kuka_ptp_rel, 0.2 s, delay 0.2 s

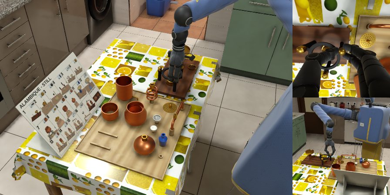R joints 111 35 -115 114 -72 11 54, 698 -161 110, 0 0 -100, -39 92 0, 9, tips 0 -17 176, 15 14 177, -15 15 178. Torso joints 581. Base. Camera -27 792 1046, 52 -53 -67, -71 -71 0

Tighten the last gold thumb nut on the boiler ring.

PTP_REL {A1 0.34, A2 0.10, A3 0.19, A4 0.19, A5 -0.26, A6 0.31, A7 15.54}
GRIP(0.0)
SET_torso({t1 -4.6})
